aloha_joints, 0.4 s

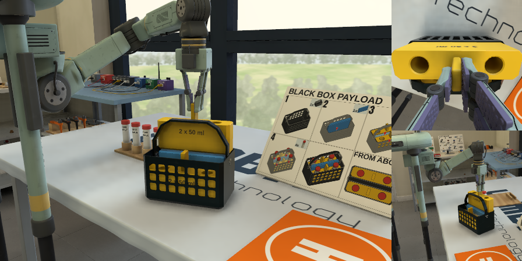R joints -4 113 73 111 62 97 -130, 450 -353 247, 1 1 -100, 31 -95 0, 11. Torso joints 616. Base. Camera -305 -938 414, 77 59 -24, 61 -79 -1
[-0.063, 1.975, 1.273, 1.931, 1.088, 1.693, -2.271, 0.10, 0.616, 0.000, 0.000, 0.000]

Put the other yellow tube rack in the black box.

[-0.073, 1.915, 1.348, 2.004, 1.167, 1.627, -2.293, 0.05, 0.615, 0.000, 0.000, 0.000]
